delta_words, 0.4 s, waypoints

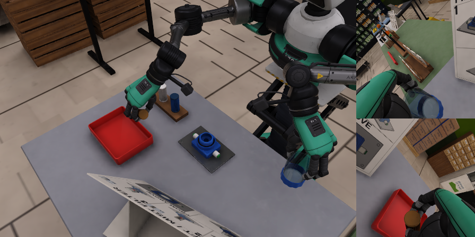R -146 658 621, -17 96 22, -79 0 -62, 25, tips 15 26 124, 24 65 125, 6 66 125, -10 43 55, -22 42 51. L 264 597 380, 1 100 0, -43 0 90, 47, tips 15 -13 124, 24 -75 125, 6 -74 125, -10 -43 56, -22 -42 50. Base. Camera 809, -3 74 67, 100 5 0

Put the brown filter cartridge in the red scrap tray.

R left 50 down 17 away 7 tipaway 13 ccw 1 tipleft 10 close 15t505540481i496477491m499478490r500500500l500500500 L right 0 close 15t505454484i497524494m499522492r500500500l500500500 B500500500
